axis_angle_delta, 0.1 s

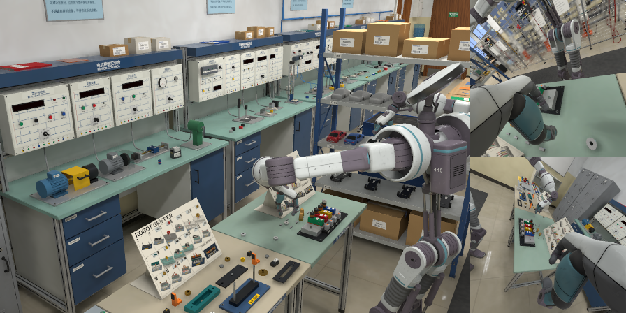R 597 -401 384, 0 0 -100, 17 99 0, 22, tips 24 29 133, 25 88 135, 9 54 92. L 504 370 131, 0 -1 -100, 50 86 0, 25, tips 21 -27 153, 22 -90 155, 8 -54 93. Base. Camera -1105 1653 1169, 81 -49 -34, -52 -86 0

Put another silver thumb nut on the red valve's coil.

right position: 0.1 0.0 0.0; gripper: 2.2; thumb: 0.0 0.0 0.0; index: 0.0 0.0 0.0; middle: 0.0 -0.1 0.0
left position: -0.8 5.3 -2.7; rotation: 0.20 0.11 -0.97 2.2; gripper: 2.4; thumb: 0.0 0.0 0.0; index: 0.0 0.0 0.0; middle: 0.0 0.0 0.0
base: 0.0 0.0 0.0
